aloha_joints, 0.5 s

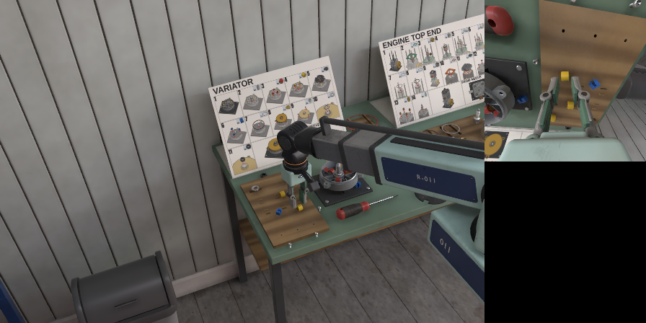R joints 68 74 80 80 0 -74 13, 276 -551 33, 0 0 -100, 99 16 1, 22. Torso joints 673. Base. Camera 714 546 1120, -20 -76 -62, -94 33 -11
[1.184, 1.293, 0.080, 0.080, 0.006, -1.293, 0.222, 0.23, 0.673, 0.000, 0.000, 0.000]

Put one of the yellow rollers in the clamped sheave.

[1.183, 1.285, 0.080, 0.080, 0.003, -1.284, 0.231, 0.07, 0.673, 0.000, 0.000, 0.000]
